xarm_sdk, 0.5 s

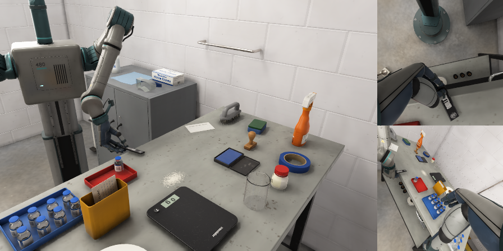R 489 -250 324, 0 0 -100, 71 70 0, 93, tips 15 -10 122, 21 103 119, 4 105 123, -13 105 119, -28 101 98. L 438 197 9, 59 64 -50, 34 37 87, 0, tips 16 -43 120, 21 -62 123, 4 -56 123, -12 -55 120, -28 -57 108. Camera 1396 -60 591, -77 45 -45, 50 87 2
right.set_servo_cartesian([489.1, -249.8, 323.9, 179.9, 0.3, 134.8])
right.set_gripper_position(850)
right.move_thumb(14.9, -9.7, 122.0)
right.move_index(21.3, 103.4, 119.1)
right.move_middle(4.0, 104.9, 122.9)
right.move_ring(-12.5, 105.4, 119.5)
right.move_little(-28.4, 101.5, 98.4)
left.set_servo_cartesian([438.5, 197.3, 8.8, 119.8, 0.2, 137.2])
left.set_gripper_position(2)
left.move_thumb(15.8, -43.4, 120.0)
left.move_index(20.5, -61.6, 122.5)
left.move_middle(3.8, -55.5, 122.8)
left.move_ring(-12.4, -55.0, 119.6)
left.move_little(-27.8, -56.9, 107.5)

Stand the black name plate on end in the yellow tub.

right.set_servo_cartesian([489.2, -249.9, 323.8, 179.9, 0.3, 134.8])
right.move_thumb(14.8, -9.7, 122.0)
left.set_servo_cartesian([442.1, 198.7, 32.3, 120.5, 1.1, 138.7])
left.set_gripper_position(0)
left.move_thumb(18.3, -64.9, 108.5)
left.move_index(20.4, -47.9, 118.3)
left.move_middle(4.4, -42.5, 116.8)
left.move_ring(-12.4, -54.5, 119.6)
left.move_little(-26.8, -54.7, 107.5)
